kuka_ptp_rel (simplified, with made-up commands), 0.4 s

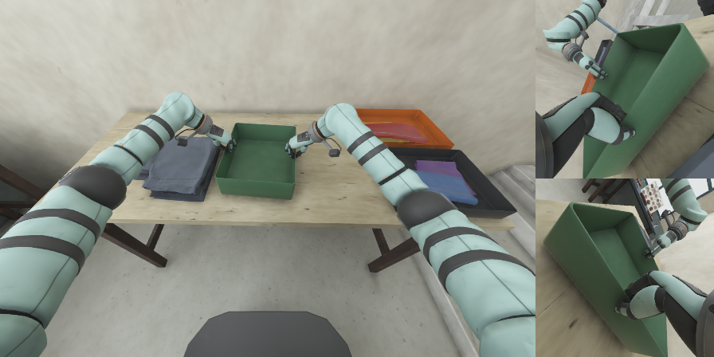R joints 66 31 -30 68 98 -86 -33, 641 -99 882, 25 -3 -97, 10 99 0, 0, tips 13 36 104, 18 45 106, 4 46 104. L joints 76 36 -44 47 122 -86 -60, 668 147 882, 26 -3 -97, 10 99 0, 0, tips 12 -33 104, 17 -42 104, 2 -43 105. Torso joints 202. Base. Head 0 40. Camera 169 0 1321, 64 0 -77, 0 -100 0

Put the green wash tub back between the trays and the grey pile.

R: PTP_REL {A1 -0.73, A2 -0.59, A3 -0.09, A4 -0.59, A5 -0.87, A6 1.03, A7 -1.13}
L: PTP_REL {A1 -0.66, A2 -0.68, A3 0.15, A4 -0.95, A5 -0.58, A6 0.70, A7 -1.32}
